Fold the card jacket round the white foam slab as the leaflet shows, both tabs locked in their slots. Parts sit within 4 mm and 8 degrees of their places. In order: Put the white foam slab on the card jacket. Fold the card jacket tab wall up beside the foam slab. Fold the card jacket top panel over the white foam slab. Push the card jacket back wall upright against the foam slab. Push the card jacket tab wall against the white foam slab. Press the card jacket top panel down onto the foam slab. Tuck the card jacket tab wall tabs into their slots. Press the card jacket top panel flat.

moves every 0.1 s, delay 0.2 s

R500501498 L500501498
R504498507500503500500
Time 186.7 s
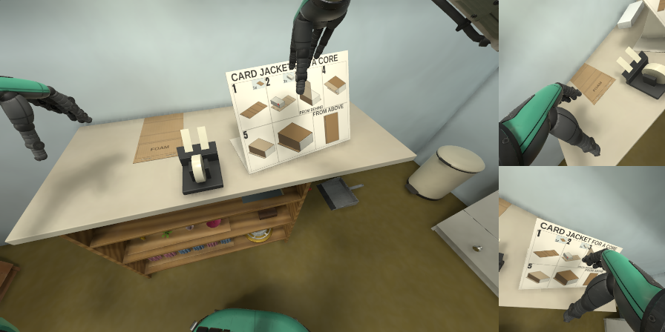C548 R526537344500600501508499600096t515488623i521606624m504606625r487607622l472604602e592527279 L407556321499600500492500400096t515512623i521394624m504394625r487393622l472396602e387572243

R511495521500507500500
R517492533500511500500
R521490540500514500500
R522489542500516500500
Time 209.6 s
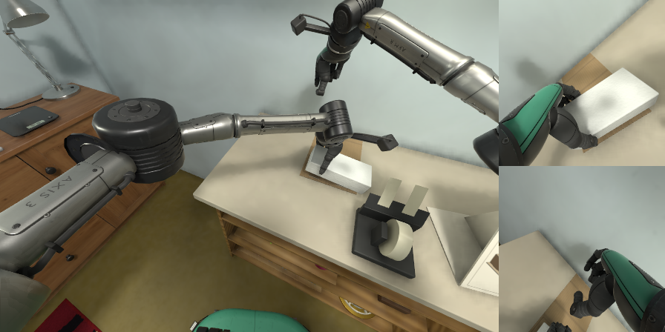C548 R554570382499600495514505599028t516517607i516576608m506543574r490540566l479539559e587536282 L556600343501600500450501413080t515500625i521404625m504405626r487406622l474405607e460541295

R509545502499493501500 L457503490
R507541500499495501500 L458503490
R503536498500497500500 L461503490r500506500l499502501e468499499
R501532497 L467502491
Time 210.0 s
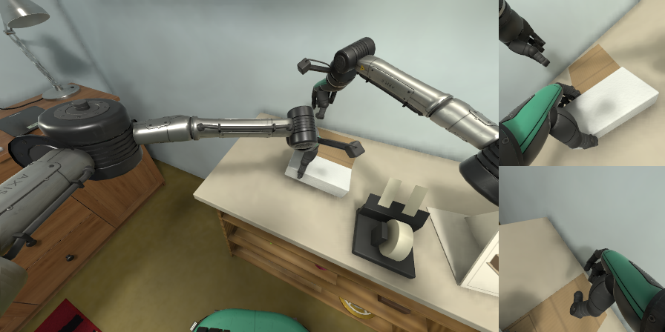C548 R558589384500600493503507600028t516517607i516576608m506543574r490540566l479539559e588544281 L539600339501600501451501413080t516499625i521404625m504405626r487406622l473406608e442542296

R500530497 L474502492
R500528497 L485501495
R500526496
R499522496 Lt497459495r501506500
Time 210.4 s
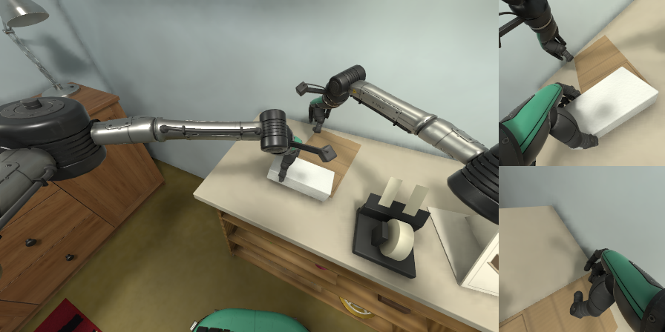C548 R558600384500600493502507600028t516517607i516576608m506543574r490540566l479539559e588548280 L528600336501600501450501413080t517499625i521404625m504405626r487406622l473407608e432540295

R499517496
R499509496
R500503497
hold
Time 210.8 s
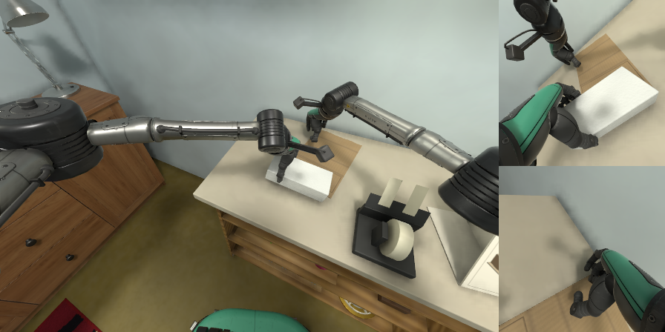C548 R558609383500600493503507600028t516517607i516576608m506543574r490540566l479539559e587552280 L528600336501600500450501413080t517499625i521404625m504405626r487406622l473407608e431540295

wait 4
R499500496
Lt496459495i500525500m501511499l499501500
hold
hold
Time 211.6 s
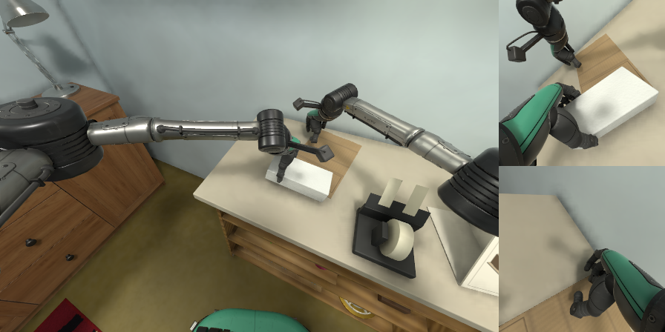C548 R558609383500600493502507600028t516517607i516576608m506543574r490540566l479539559e587552280 L528600336501600500450501413080t516499625i521404625m504405626r487406622l473406608e431540295

R500479497 L507499505499504500500r501507500l499498499
R500458497 L515497511498508499500
R500450498 L520498514498509497500
R500456497 L520501515497509497500
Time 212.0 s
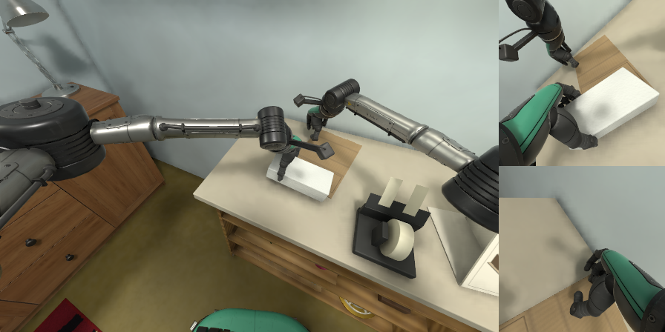C548 R558601383500600493503507600028t516517607i516576608m506543574r490540566l479539559e588549280 L531599339502600498445499416080t515500625i521405625m504405626r488406622l473406607e434540295

R500473497 L520503515497509497500i500524501l498501500
R500491497 L520505515498509496500
R500500497 L517505512498508497500
L514503509498507498500
